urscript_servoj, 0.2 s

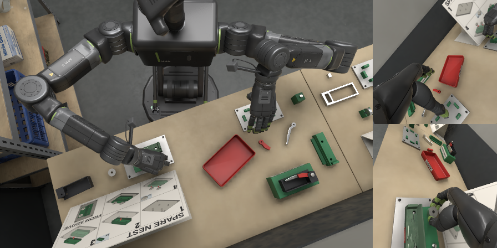R joints 117 41 -103 103 116 -51 -22, 485 -66 55, 0 0 -100, 22 98 0, 21, tips 15 28 124, 24 65 126, 6 64 125, -10 43 56, -22 42 51. L joints 130 71 -69 137 99 -102 67, 341 254 204, 0 0 -100, -100 -2 0, 96, tips 15 12 123, 21 -106 124, 4 -106 125, -13 -107 122, -28 -104 102. Torso joints 177. Base. Camera 574 44 1009, -23 0 -97, -1 100 0
servoj([2.0423, 0.7182, -1.7953, 1.8024, 2.0159, -0.8891, -0.3912]) # right
rq_move(199) # right
set_thumb([0.015, 0.028, 0.124]) # right
set_index([0.024, 0.065, 0.126]) # right
set_middle([0.006, 0.064, 0.125]) # right
set_ring([-0.010, 0.043, 0.056]) # right
set_little([-0.022, 0.042, 0.051]) # right
servoj([2.2646, 1.2462, -1.1960, 2.3857, 1.7247, -1.7834, 1.1611]) # left
rq_move(0) # left
set_thumb([0.015, 0.012, 0.123]) # left
set_index([0.021, -0.106, 0.124]) # left
set_middle([0.004, -0.106, 0.125]) # left
set_ring([-0.013, -0.107, 0.122]) # left
set_little([-0.028, -0.104, 0.102]) # left
set_torso([0.177])
set_base([0.000, 0.000, 0.0000])

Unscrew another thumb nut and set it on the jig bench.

servoj([1.9367, 0.6538, -1.6855, 1.6357, 2.1958, -1.1104, -0.8541]) # right
rq_move(239) # right
set_thumb([0.018, 0.043, 0.120]) # right
set_index([0.023, 0.056, 0.123]) # right
set_middle([0.006, 0.056, 0.122]) # right
set_little([-0.021, 0.041, 0.052]) # right
servoj([2.2610, 1.2484, -1.1985, 2.3887, 1.7226, -1.7809, 1.1619]) # left
set_torso([0.178])
set_base([0.000, 0.000, -0.0003])
